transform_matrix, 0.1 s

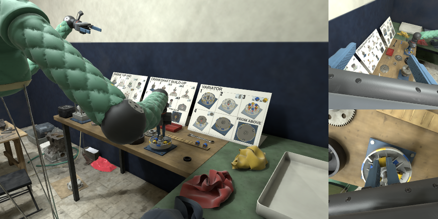R 637 -388 65, 13 8 -99, 54 -84 0, 14. L 744 322 600, 35 -89 -30, -94 -33 -13, 110. Base. Camera -143 -1101 534, 71 63 -30, 66 -75 -1
right matrix: 0.830 0.543 0.129 0.637 0.538 -0.840 0.078 -0.388 0.151 0.004 -0.989 0.065; gripper: 0.014
left matrix: -0.021 -0.936 0.351 0.744 -0.325 -0.326 -0.888 0.322 0.946 -0.132 -0.297 0.600; gripper: 0.110
base: 0.000 0.000 0.000

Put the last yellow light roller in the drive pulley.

right matrix: 0.829 0.544 0.129 0.637 0.538 -0.839 0.078 -0.389 0.150 0.004 -0.989 0.056; gripper: 0.008
left matrix: -0.022 -0.936 0.351 0.744 -0.324 -0.325 -0.888 0.322 0.946 -0.133 -0.297 0.600
